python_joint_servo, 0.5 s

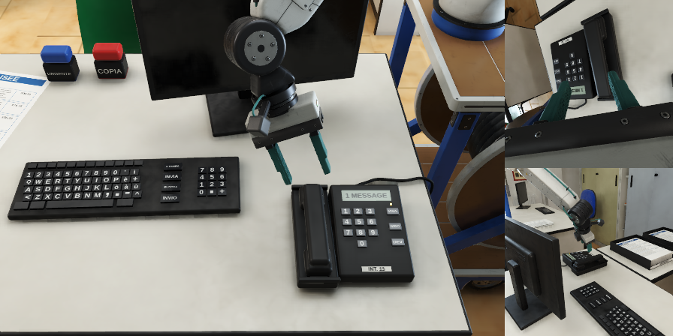R joints -40 43 87 36 61 -66, 668 488 158, -38 35 -86, 91 0 -41, 56. Camera 759 1017 768, 0 -66 -75, -100 0 0
arm.servo_j([-0.704, 0.743, 1.513, 0.628, 1.060, -1.150])
arm.gripper.move(0.056)

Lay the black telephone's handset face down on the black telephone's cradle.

finish()
